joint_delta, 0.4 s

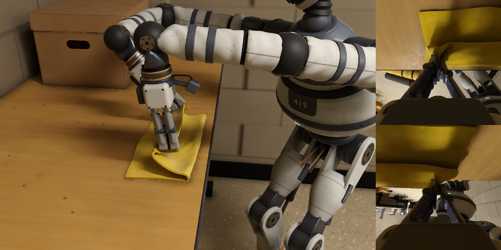R joints 129 58 78 93 -42 -96 81, 352 -217 79, -48 48 -74, -71 -71 0, 6. L joints 130 -19 76 28 -67 -102 0, 496 -47 81, -9 10 -99, -71 -71 -1, 4. Torso joints 355. Camera 901 547 494, -54 -70 -46, -79 61 0

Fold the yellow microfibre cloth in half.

R545511509564491514560498 L533559525612507497555498 T497
